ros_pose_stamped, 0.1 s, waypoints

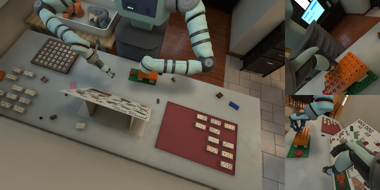R 404 -68 898, -27 16 -95, 52 85 -1, 46, tips 12 10 104, 18 68 105, 4 69 105. L 259 137 822, 0 0 -100, 99 10 0, 0, tips 12 -35 105, 17 -43 106, 4 -41 106. Base. Camera 777 199 1597, -39 -6 -92, -30 95 6
right_pose: {position: {x: 0.4036, y: -0.0675, z: 0.8976}, orientation: {x: -0.267, y: -0.951, z: -0.039, w: 0.153}}
right_gripper: {position: 0.0457}
right_thumb: {thumb_x: 0.0124, thumb_y: 0.0102, thumb_z: 0.1045}
right_index: {index_x: 0.0179, index_y: 0.0683, index_z: 0.1050}
right_middle: {middle_x: 0.0036, middle_y: 0.0687, middle_z: 0.1049}
left_pose: {position: {x: 0.2591, y: 0.1372, z: 0.8222}, orientation: {x: 0.671, y: 0.742, z: -0.001, w: 0.001}}
left_gripper: {position: 0.0000}
left_thumb: {thumb_x: 0.0121, thumb_y: -0.0350, thumb_z: 0.1052}
left_index: {index_x: 0.0174, index_y: -0.0428, index_z: 0.1056}
left_middle: {middle_x: 0.0035, middle_y: -0.0412, middle_z: 0.1056}
base: {forward: 0.0000, left: 0.0000, turn_left: 0.000}

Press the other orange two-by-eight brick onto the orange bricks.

right_pose: {position: {x: 0.4036, y: -0.0676, z: 0.8976}, orientation: {x: -0.264, y: -0.952, z: -0.039, w: 0.149}}
right_gripper: {position: 0.0451}
right_thumb: {thumb_x: 0.0126, thumb_y: 0.0093, thumb_z: 0.1044}
right_index: {index_x: 0.0179, index_y: 0.0684, index_z: 0.1051}
right_middle: {middle_x: 0.0036, middle_y: 0.0689, middle_z: 0.1049}
left_pose: {position: {x: 0.2595, y: 0.1367, z: 0.8203}, orientation: {x: 0.672, y: 0.741, z: -0.001, w: -0.001}}
left_gripper: {position: 0.0005}
left_thumb: {thumb_x: 0.0132, thumb_y: -0.0383, thumb_z: 0.1042}
left_index: {index_x: 0.0175, index_y: -0.0439, index_z: 0.1057}
left_middle: {middle_x: 0.0036, middle_y: -0.0399, middle_z: 0.1046}
base: {forward: 0.0006, left: -0.0008, turn_left: 0.000}
